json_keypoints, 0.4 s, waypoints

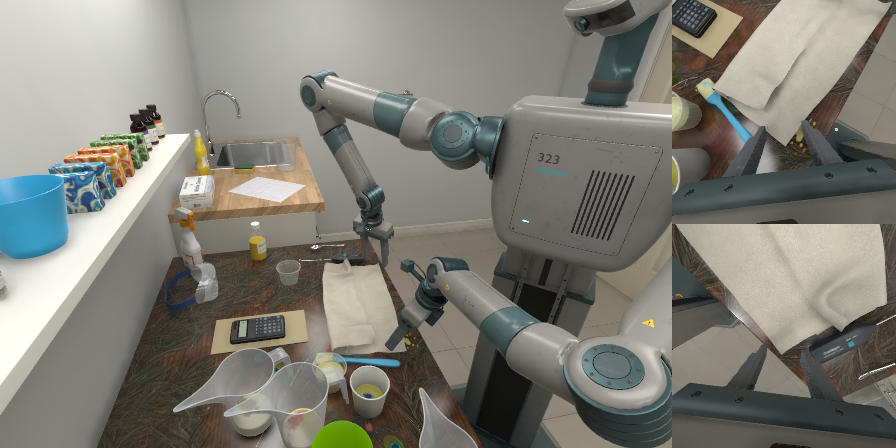R -61 -494 833, -21 2 -98, -6 -100 -1, 62. L 224 -275 834, -4 -37 -93, -99 11 0, 65. Camera 862 -38 1508, -73 -50 -46, -56 83 0
{"right": {"points": [-35.3, -496.3, 950.7, -58.0, -453.0, 833.7, -63.3, -534.8, 833.2]}, "left": {"points": [228.9, -230.4, 945.2, 182.0, -270.3, 833.9, 266.2, -279.5, 833.9]}}

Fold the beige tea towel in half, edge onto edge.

{"right": {"points": [-35.2, -494.9, 929.5, -57.3, -451.2, 812.6, -63.9, -533.0, 812.0]}, "left": {"points": [229.9, -229.7, 924.6, 182.2, -269.6, 813.6, 266.3, -279.9, 813.6]}}
